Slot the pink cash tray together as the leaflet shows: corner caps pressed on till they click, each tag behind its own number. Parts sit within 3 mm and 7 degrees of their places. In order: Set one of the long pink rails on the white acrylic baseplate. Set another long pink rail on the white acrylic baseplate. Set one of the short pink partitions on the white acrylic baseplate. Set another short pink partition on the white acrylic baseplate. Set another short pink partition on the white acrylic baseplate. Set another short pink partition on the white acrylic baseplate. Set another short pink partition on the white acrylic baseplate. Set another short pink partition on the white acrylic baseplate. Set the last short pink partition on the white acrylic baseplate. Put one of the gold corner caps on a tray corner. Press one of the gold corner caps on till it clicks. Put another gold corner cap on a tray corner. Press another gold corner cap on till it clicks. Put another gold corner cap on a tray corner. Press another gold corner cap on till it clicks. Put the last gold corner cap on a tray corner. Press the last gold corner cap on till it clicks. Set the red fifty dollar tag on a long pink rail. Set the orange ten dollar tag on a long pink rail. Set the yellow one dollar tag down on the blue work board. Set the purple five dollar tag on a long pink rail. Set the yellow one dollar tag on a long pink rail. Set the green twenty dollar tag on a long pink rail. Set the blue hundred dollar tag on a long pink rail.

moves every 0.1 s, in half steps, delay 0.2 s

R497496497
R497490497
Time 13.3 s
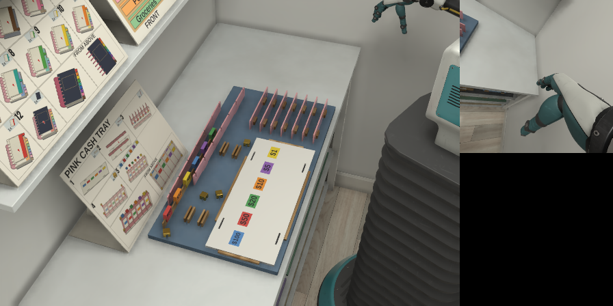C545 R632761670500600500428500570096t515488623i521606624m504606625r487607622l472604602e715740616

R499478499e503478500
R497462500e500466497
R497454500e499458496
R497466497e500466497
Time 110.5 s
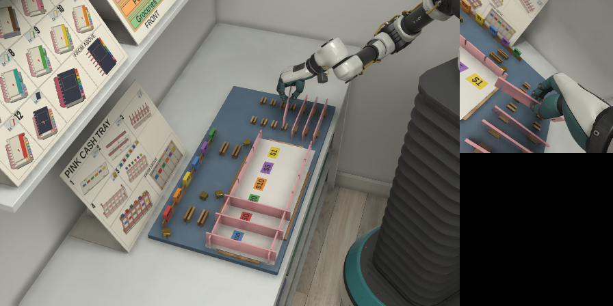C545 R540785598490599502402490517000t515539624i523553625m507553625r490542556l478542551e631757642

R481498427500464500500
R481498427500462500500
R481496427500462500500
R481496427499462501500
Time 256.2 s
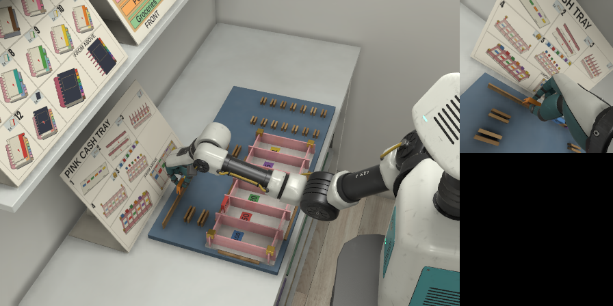C545 R458794516497600501407497538000t515535624i516556626m506544565r491541557l479541552e552756470

R594494541r500502499
R595498539
R594498538
R591500538
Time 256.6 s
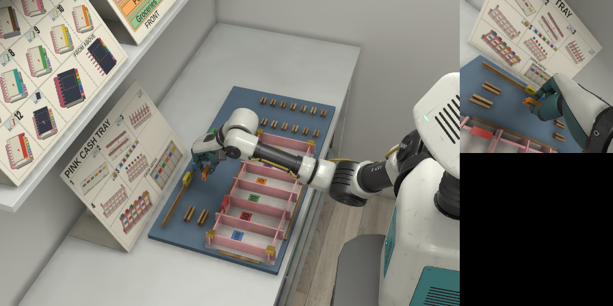C545 R478789526498600501407497538000t515535624i516556626m506545563r490542556l478541551e573757482

R581506533
R557514523
R534516512
R515510505
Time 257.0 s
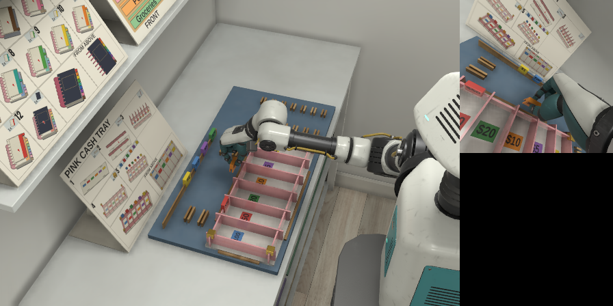C545 R498790534498600501407497538000t515535624i516556626m506545563r490543556l478541551e596748496

hold
hold
R499498499
hold
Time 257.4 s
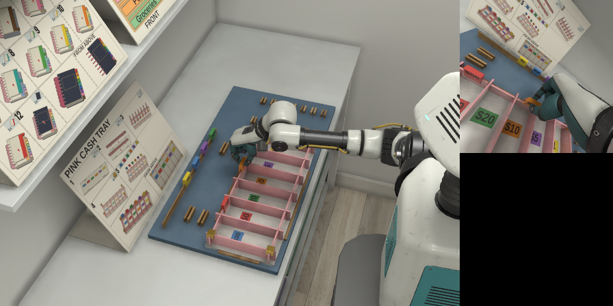C545 R502793536497600501407497538000t515535624i516556626m506545563r490543556l478541551e602744498

hold
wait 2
R500496497500502500500
hold
R500498497500500497500
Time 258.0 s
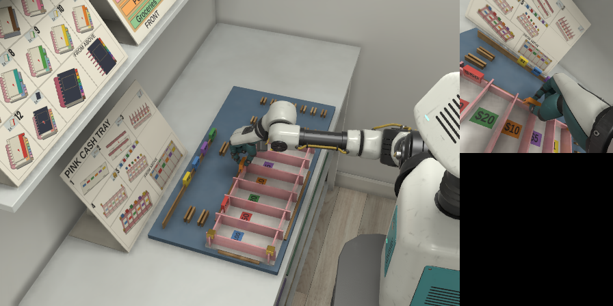C545 R502793536498600501407497538000t515535624i516556626m506545563r490543556l478541551e601744498

R497498497500500497500
R496498498500502497500
R496498498500502497500
R499498499499502496500
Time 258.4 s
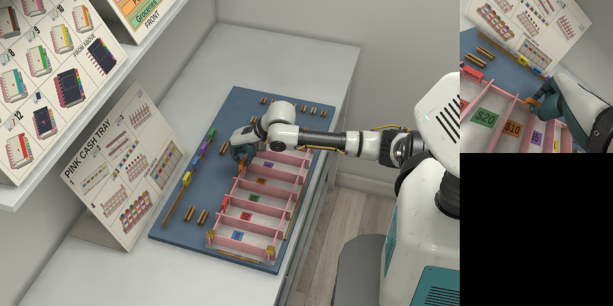C545 R502793536499600501408499538000t515535624i516556626m506545563r490543556l478541551e601745498

R499498499499502496500
R497498497500502497500t502512496i502488496
R497500497
R500504497501500499500
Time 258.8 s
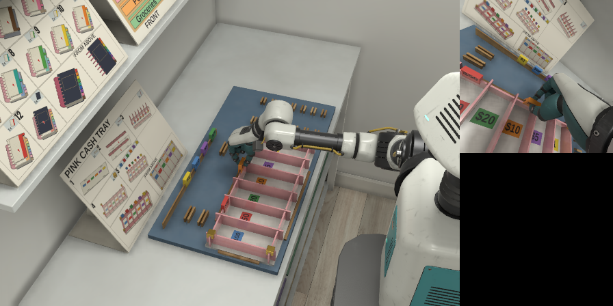C545 R502793536502600500408502540000t515535624i516556626m506545563r490543556l478541551e598746497

R501506499
R500508497
R500508497
R500508497
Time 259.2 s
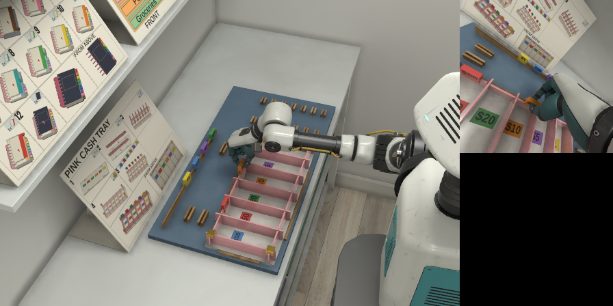C545 R502794536503600500408502540000t515536624i516556626m506545563r490543556l478541551e597748496

R501508499
R499508499
R499508499
R500504497
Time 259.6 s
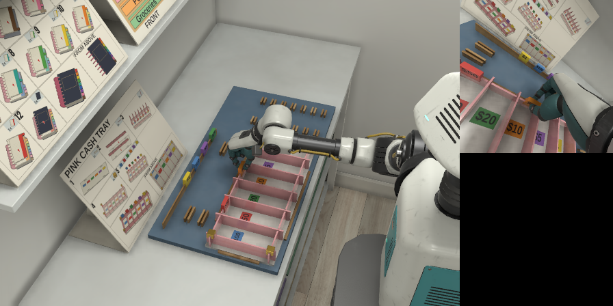C545 R502797536502600500408502540000t515536624i516556626m506545563r490543556l478541551e597749494

hold
hold
hold
Rt501506499i501493498
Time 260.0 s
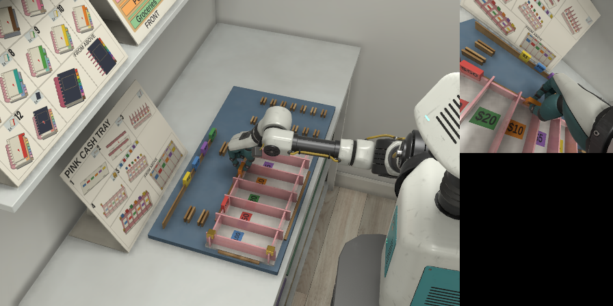C545 R502798536502600500408502540000t515535624i516556626m506545563r490543556l478541551e596750494

Rt500501500i500499500
Rt500498500i500502500
Rt500496500i499504500
Rt500494499i499508499m500500502r500499502l500499502
Rt500495500r500498504l500499503
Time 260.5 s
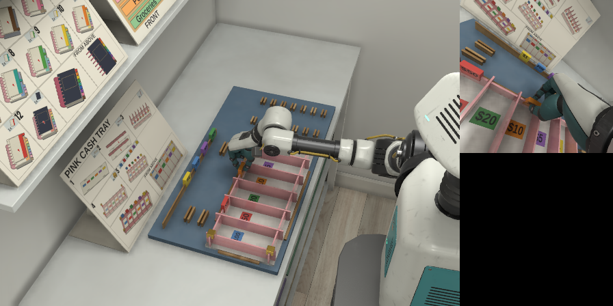C545 R502798536502600500408502540002t515534624i516558626m506545563r490543556l478541551e596750494

Rt500499500i500503499m500499507r500497505
Rm500499504r500499506l501499505
R500488497t500500501i500500501m500498505
R500470497i500501500m500499504r500500504l501499504
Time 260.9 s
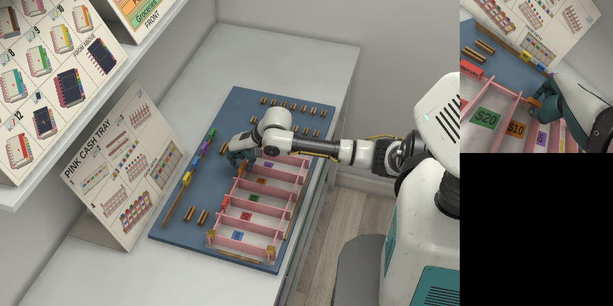C545 R502798536502600500408502540011t515529624i515565625m506544566r490541560l478540554e596750494

R489452497l500500502
R470440495r500500502
R446442493499500501500m500501502l500500501
R421462490500500503500
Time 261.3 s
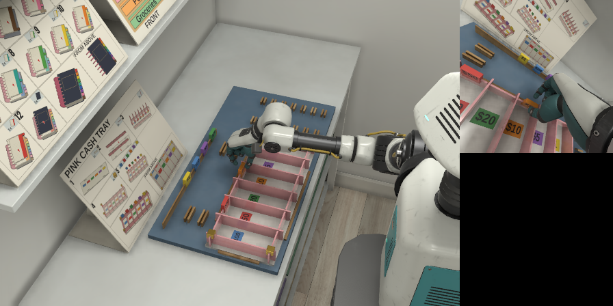C545 R502795536503600500408502540010t515529625i515565625m506542572r490540565l479539558e597748496

R406482488
R401492486501498501500
R401498486501498504500
R403504488
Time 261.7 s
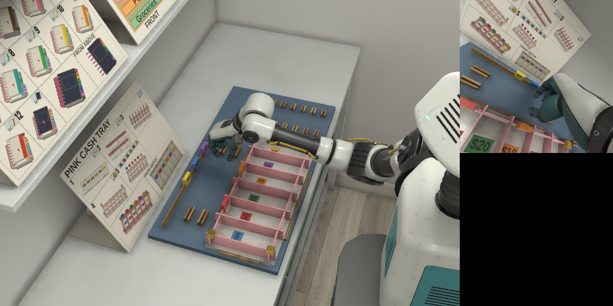C545 R486785534501600500408501540011t515528625i516565625m507543574r490540566l479539560e578752490

R417518488503498503500
R441540490503498503500
R466552493
R487546498
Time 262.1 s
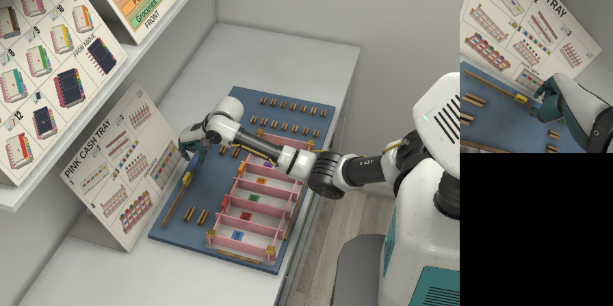C545 R465787532499600500408499538011t515529625i516565625m507543574r490540566l479539560e554750480

R501532499
hold
hold
R501496499
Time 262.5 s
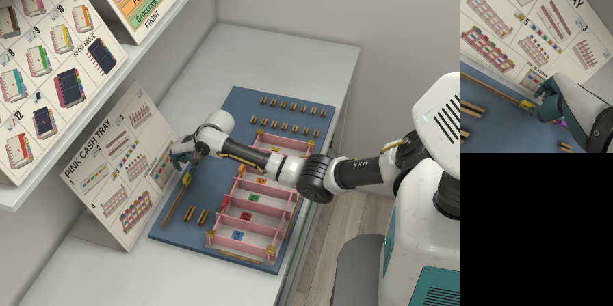C545 R460797532499600500408498538011t515528625i516565625m507543574r490540566l479539560e549749477

hold
hold
R503508497
R503518497501500501500
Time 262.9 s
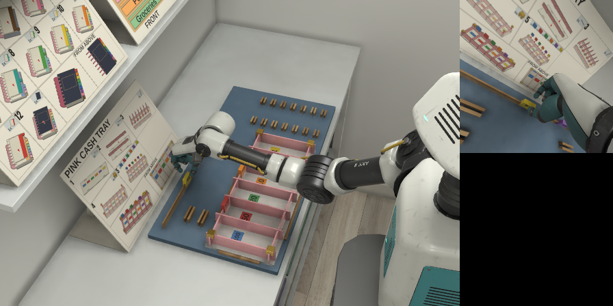C545 R461798532498600501408498538011t515528625i516565625m507543574r490540566l479539560e549750477

R503524497
R503520497501498501500
R502510496
hold
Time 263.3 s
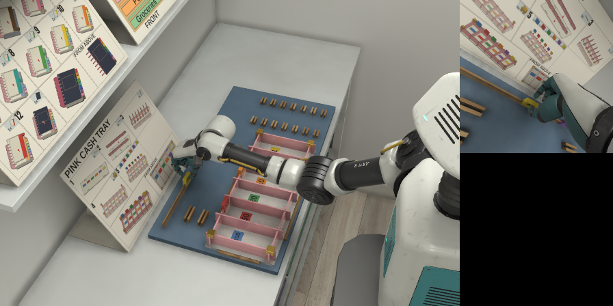C545 R461801532498600501408498538011t515528625i516565625m507543574r490540566l479539560e549750476

R501496499
Rt500507499i500497500
hold
Rt500506500i500497501
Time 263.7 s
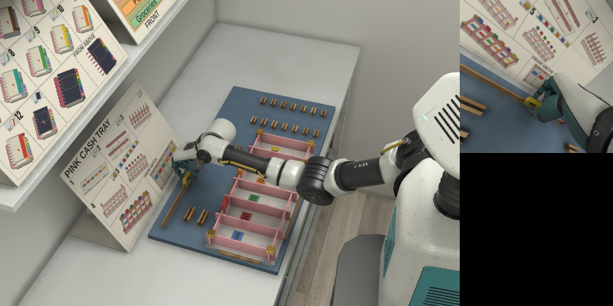C545 R461803532497600501407497537010t515529625i516565625m507543574r490540566l479539560e549750476

Rt500504500i500497500
Rt500504500i500495500
Rt500499500i500494500
Rt500499500
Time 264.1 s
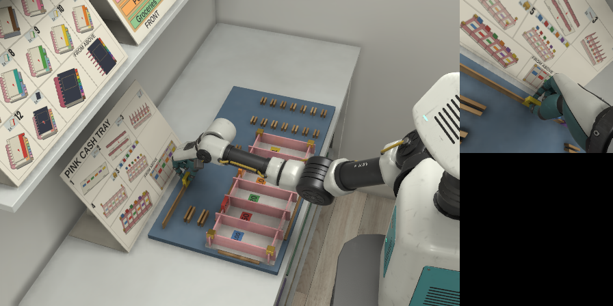C545 R461803532497600501407497537001t515536625i516561625m507543574r490540566l479539560e549750476

Rt500505499i500497499
Rt501512496i501495497m500500498r500500498l500500498
Rt502516495i502491496m500500497r500500497l501500497
Rt502513496i502489496m500500497r500500497
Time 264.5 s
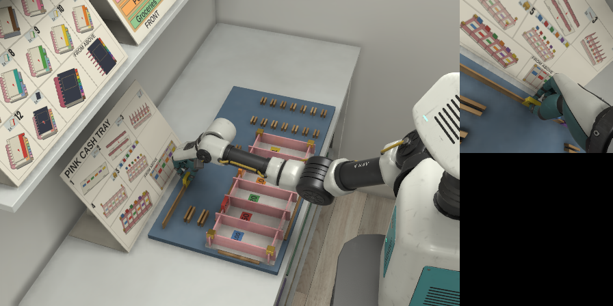C545 R461803532497600502407497537000t515536625i516558626m507543574r490540566l479539560e549750476

Rt501512496m500500497r500500497l501501497
Rm500500497r500500497
Rm500500497r500500497l500500498
Rm500500497r500500497l500500498
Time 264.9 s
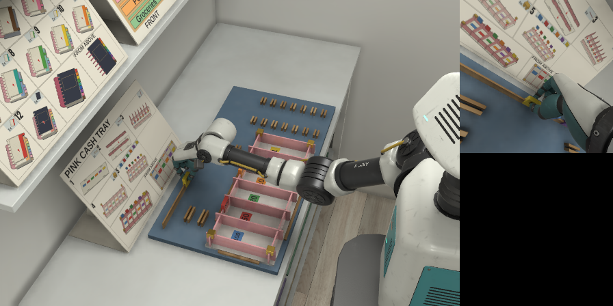C545 R461803532498600501407497537000t515538624i516559625m507544570r490540562l479540556e549750476

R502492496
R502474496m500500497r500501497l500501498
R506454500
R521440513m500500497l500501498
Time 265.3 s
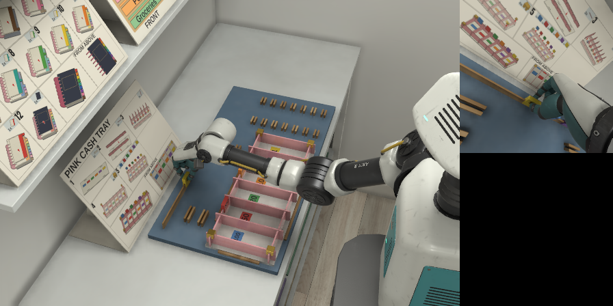C545 R461803532498600501407497537000t515538624i516559625m507544567r490540559l479540553e549750476

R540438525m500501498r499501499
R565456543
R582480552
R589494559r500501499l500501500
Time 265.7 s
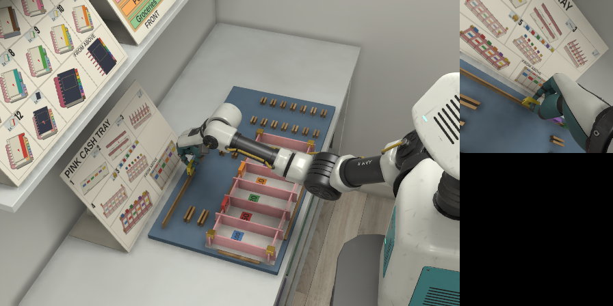C545 R465792535497600502407497538000t515538624i516559625m507544564r490541557l478541551e554750480

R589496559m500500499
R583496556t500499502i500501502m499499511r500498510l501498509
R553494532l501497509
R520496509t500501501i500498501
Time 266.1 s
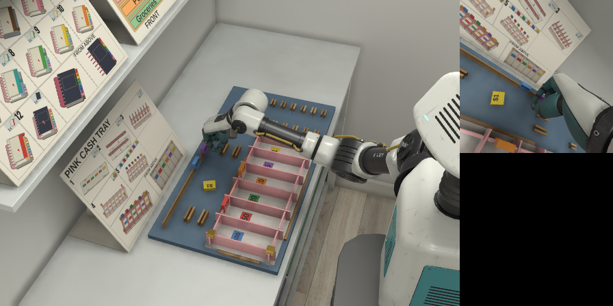C545 R485791549497600502407497537000t515543623i517554624m507545563r490542556l478542551e572749492

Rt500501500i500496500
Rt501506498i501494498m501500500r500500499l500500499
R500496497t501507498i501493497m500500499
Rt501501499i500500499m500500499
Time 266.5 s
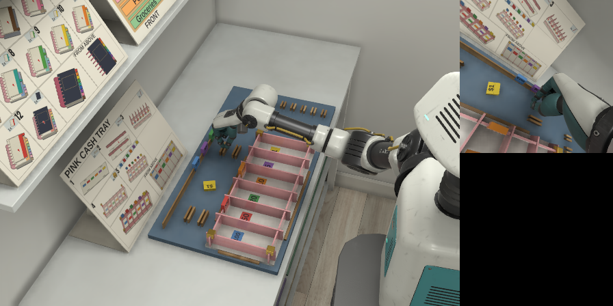C545 R489790552497600502407497537000t515541625i516554626m506544574r490540566l479539560e579746496

Rt500492500i499507500m500500501r500500501l501500500
Rt500487500i498511500m500500501l500500501
Rt500488500l500500501
hold
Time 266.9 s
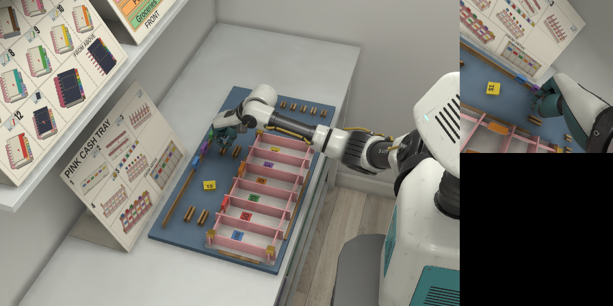C545 R489790552497600501407497537000t515538624i516557625m506544574r490540565l479539559e578746496

Ri500502500
hold
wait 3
B499498502
B497496504
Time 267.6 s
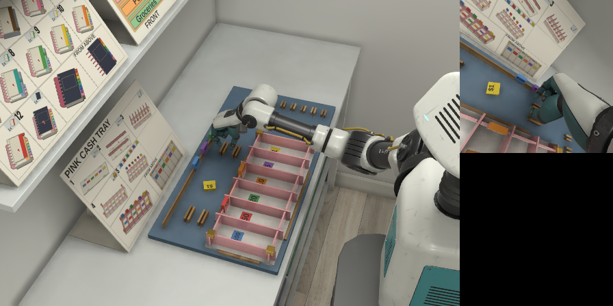C545 R489790552497600502407497537010t515529624i515564625m506544574r490540566l478539560e578746496

B495494506
B494491509
B492489511
B491486513
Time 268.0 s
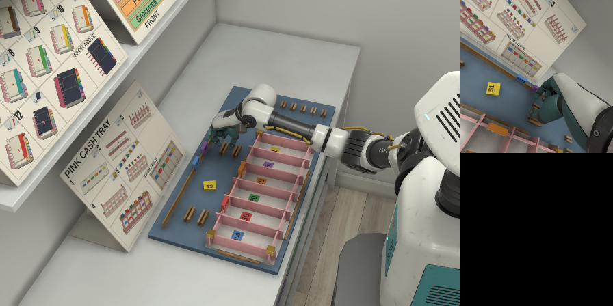C545 R489790552497600501407497536010t515529624i515564625m506544574r490540566l478539560e579746497

B489484516
B488482518
B486480520
B485478522
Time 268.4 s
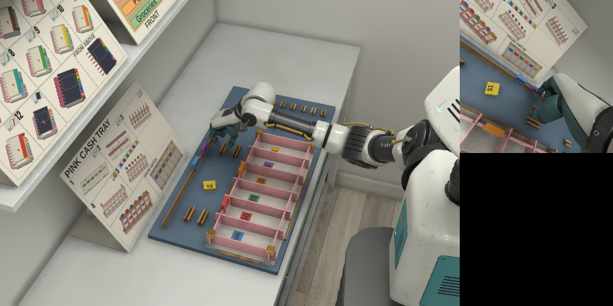C545 R488790553497600501406497533010t515529624i515564625m506544574r490540566l478539560e580746502

B483476524
B482474526
B481472527
B481471529
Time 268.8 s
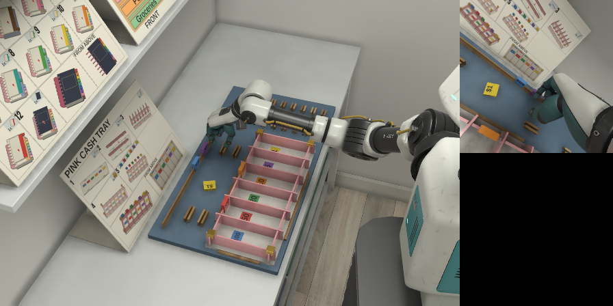C545 R486790554497600501404497526010t515529624i515564625m506544574r490540566l478539560e581746509

B480469531
B478468532
B477467532
B477465534
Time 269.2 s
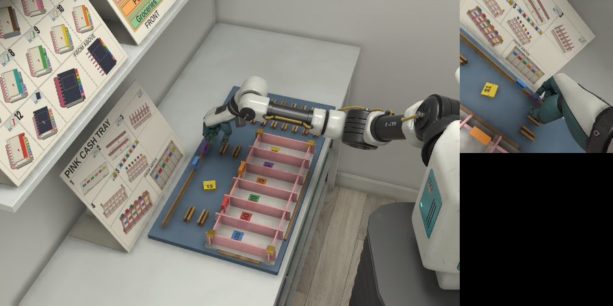C545 R483790555497600501402497517010t515529624i515564625m506544574r490540566l478539560e581746519

B477464535
B476464535
B476464536
B475463536
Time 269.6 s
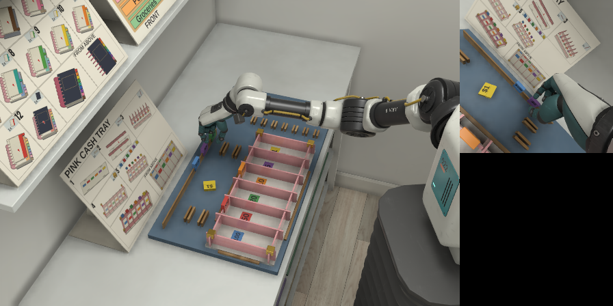C545 R479790557497600501400497507010t515529624i515564625m506544574r490540566l478539560e581746531

B475463536
B475462537
B476463536
B475463537
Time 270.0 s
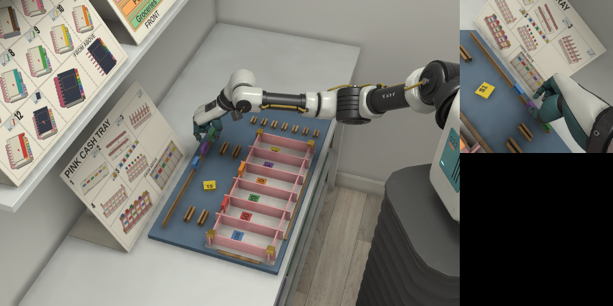C545 R476790558497600500400497497010t515529624i515564625m506544574r490540566l478539560e579746544

B476464536
B476463536
B477465534
B477466533
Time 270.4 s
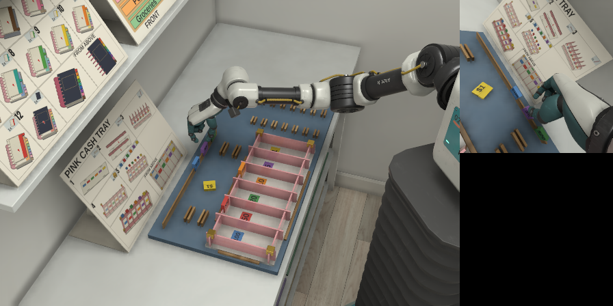C545 R471790558497600500401497485010t515529624i515564625m506544574r490540566l478539560e576746556

B478467533
B479468532
B479469530
B480471528
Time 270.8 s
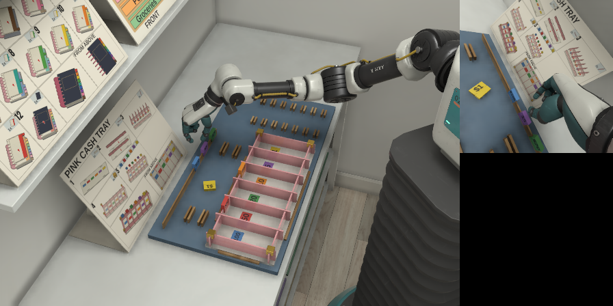C545 R467790559497600500403497474010t515529624i515564625m506544574r490540566l478539560e572746567

B482473527
B483474526
B484476524
B485478521
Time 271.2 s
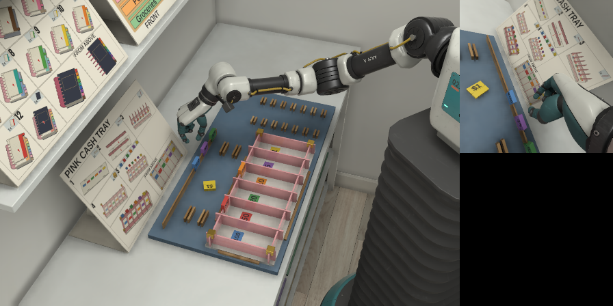C545 R464790559497600499406497466010t515529624i515564625m506544574r490540566l478539560e568747577

B486480519
B488483517
B489485516
B491487514
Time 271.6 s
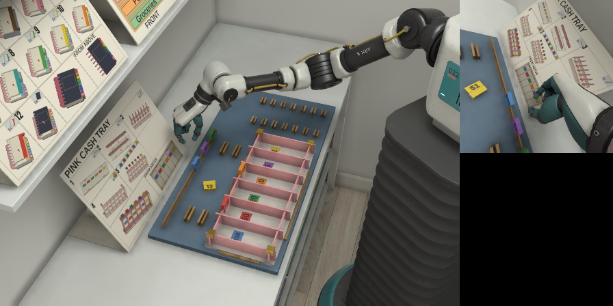C545 R461790559497600499409497460010t515529624i515564625m506544574r490540566l478539560e564747583

B492489511
B494491508
B496494506
B498496504
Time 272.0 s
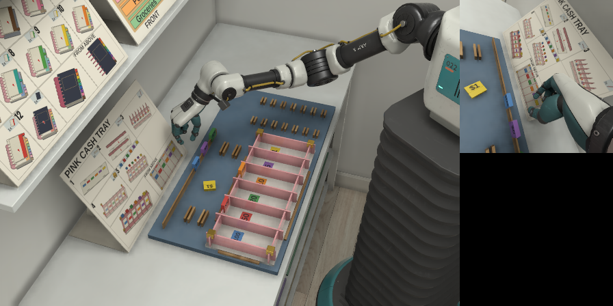C545 R460790558497600499410497456010t515529624i515564625m506544574r490540566l478539560e561747587

hold
hold
hold
hold
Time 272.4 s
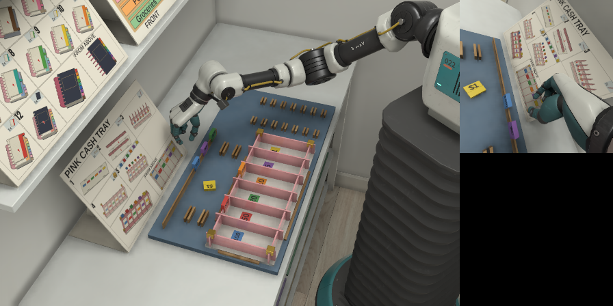C545 R459790558497600499411497455010t515529624i515564625m506544574r490540566l478539560e560747588

hold
R507498490506504500500t500493500i500508500
R515498478511506503500t500488500i500513500
R524496464520510506500
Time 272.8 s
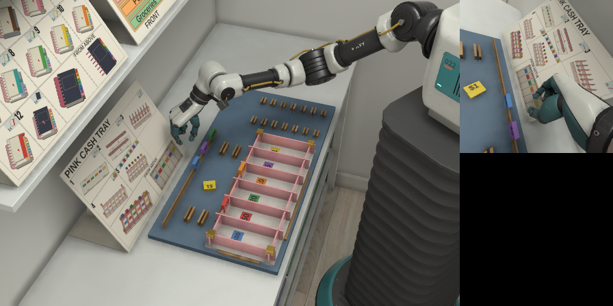C545 R459790558497600499411497455010t515529624i515564625m506544574r490540566l478539560e560746588

R528496457525514506500t500494500
R531496451528516506500
R531498448530518508500
R530498450531518506500
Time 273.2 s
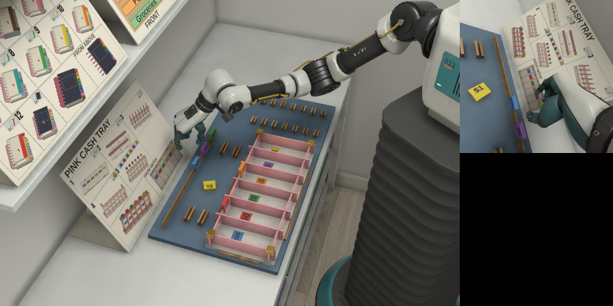C545 R462790553495599510408499460027t515518624i515576625m506544574r490540566l478539560e563753581

R530498450531516506500
R530500450531516506500
R531502451530518508500
R531508451530518508500
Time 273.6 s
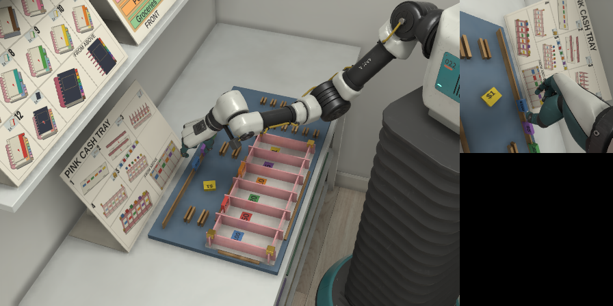C545 R469790542492594534404502473029t515516624i515577625m506544574r490540566l478539560e568760562

R529518453528516506500
R527540458525512506500
R518558469518510505500
R512556486510506502500
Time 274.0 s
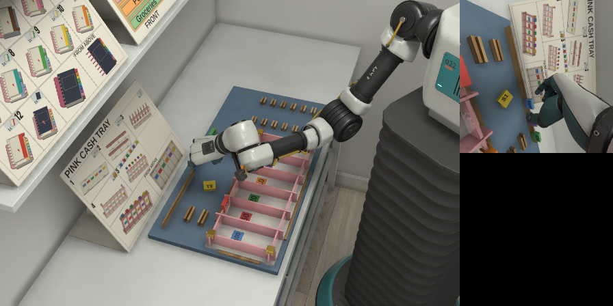C545 R474792534494585551401502485029t515516624i515577625m506544574r490540566l478539560e573762544

R504540496
R503518500
R503504500
hold
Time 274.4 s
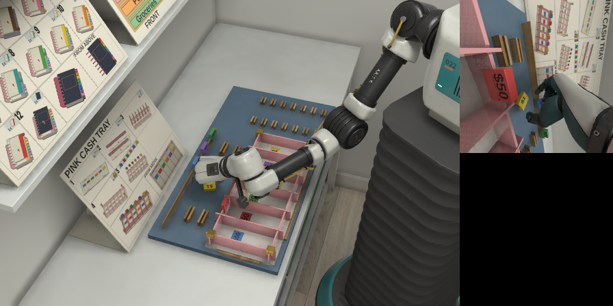C545 R477804529495579561400501491029t515516624i515577625m506544574r490540566l478539560e575761537

hold
hold
hold
hold
hold
